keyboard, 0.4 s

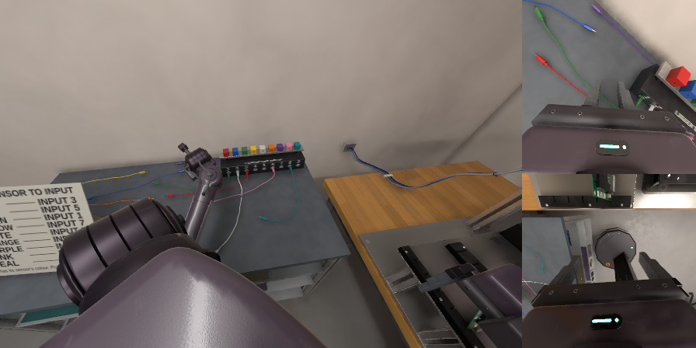R 299 346 14, 0 100 0, 24 0 -97, 110. L -259 538 547, -26 80 55, 73 -21 65, 30. Base. Head 42 45. Camera 1464, 0 71 70, 100 0 0

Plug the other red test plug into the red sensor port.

L> a46 f4 s16 k2 q14 l1
